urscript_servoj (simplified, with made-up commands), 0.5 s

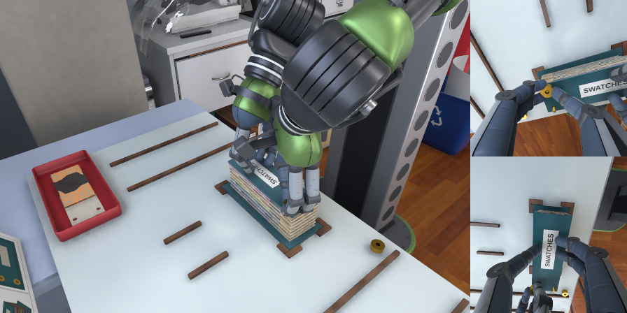R joints -46 15 59 -33 -44 -126, 461 117 98, 0 0 -100, -98 -18 0, 20, tips 0 -19 146, 12 18 147, -12 17 146. L joints 8 11 64 33 -96 57, 480 219 95, 1 2 -100, -38 -93 -2, 6, tips 0 12 146, 12 -11 147, -12 -12 146. Torso joints 815. Base. Camera 749 465 446, -46 -66 -60, -81 59 -3
right: servoj([-0.8080, 0.2535, 1.0342, -0.5739, -0.7729, -2.2022])
right: rq_move(214)
right: set_thumb([0.000, -0.019, 0.146])
right: set_index([0.012, 0.018, 0.147])
right: set_middle([-0.012, 0.017, 0.146])
left: servoj([0.1387, 0.1868, 1.1218, 0.5765, -1.6705, 0.9952])
left: rq_move(243)
left: set_thumb([0.000, 0.012, 0.146])
left: set_index([0.012, -0.011, 0.147])
left: set_middle([-0.012, -0.012, 0.146])
set_torso([0.815])
set_base([0.000, 0.000, 0.0000])

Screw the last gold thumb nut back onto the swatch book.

right: servoj([-0.8074, 0.2554, 1.0319, -0.5734, -0.7727, -2.2029])
right: set_index([0.012, 0.018, 0.146])
right: set_middle([-0.012, 0.017, 0.147])
left: servoj([0.1446, 0.1790, 1.1243, 0.5975, -1.6323, 1.0401])
left: rq_move(248)
left: set_thumb([0.000, 0.010, 0.146])
left: set_middle([-0.012, -0.010, 0.147])
set_base([0.000, 0.000, 0.0003])
